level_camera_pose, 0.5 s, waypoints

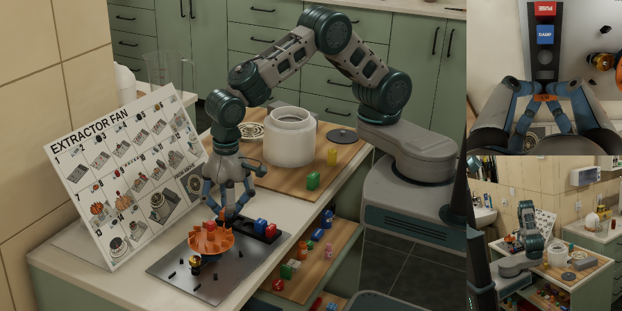R -25 759 1141, 0 100 0, -99 0 -16, 18, tips 0 -19 156, 17 0 156, 0 18 155, -21 0 156. Base. Camera 797, -1 47 88, 100 1 0
R494690535500600500401500484018t500500500i500500500m500500500r500500500 B500500500

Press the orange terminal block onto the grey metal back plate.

R494691535500600500401500484003t499514492i493494497m493488494r524496486
